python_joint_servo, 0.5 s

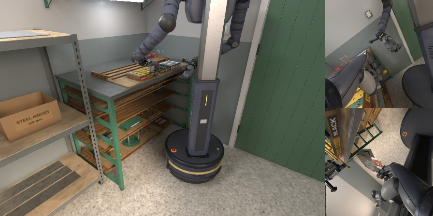R joints 14 9 -89 72 97 -56 64, 34 145 912, -81 52 26, -15 24 -96, 45, tips 15 17 124, 21 77 125, 4 77 125, -12 78 122, -27 80 109. L joints -61 9 37 90 108 -79 -125, 11 329 908, 17 -33 -93, -64 68 -36, 0, tips 18 -36 106, 19 -51 108, 6 -45 63, -10 -43 56, -22 -42 51. Torso joints 935. Base. Camera -1298 386 1314, 88 -6 -46, -7 -100 1
right.servo_j([0.249, 0.165, -1.545, 1.249, 1.690, -0.974, 1.123])
right.gripper.move(0.045)
right.move_thumb(0.015, 0.017, 0.124)
right.move_index(0.021, 0.077, 0.125)
right.move_middle(0.004, 0.077, 0.125)
right.move_ring(-0.012, 0.078, 0.122)
right.move_little(-0.027, 0.080, 0.109)
left.servo_j([-1.057, 0.150, 0.647, 1.565, 1.876, -1.384, -2.183])
left.gripper.move(0.000)
left.move_thumb(0.018, -0.036, 0.106)
left.move_index(0.019, -0.051, 0.108)
left.move_middle(0.006, -0.045, 0.063)
left.move_ring(-0.010, -0.043, 0.056)
left.move_little(-0.022, -0.042, 0.051)
torso.move(0.935)
base.move(0.000, 0.000, 0.000)

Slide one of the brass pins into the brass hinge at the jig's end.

right.move_thumb(0.015, 0.016, 0.124)
right.move_index(0.021, 0.078, 0.126)
right.move_middle(0.004, 0.076, 0.125)
right.move_ring(-0.012, 0.077, 0.122)
left.servo_j([-1.019, 0.201, 0.660, 1.538, 1.887, -1.393, -2.144])
left.move_thumb(0.019, -0.046, 0.101)
left.move_index(0.021, -0.043, 0.102)
left.move_middle(0.006, -0.045, 0.064)
left.move_ring(-0.010, -0.042, 0.056)
left.move_little(-0.021, -0.042, 0.051)
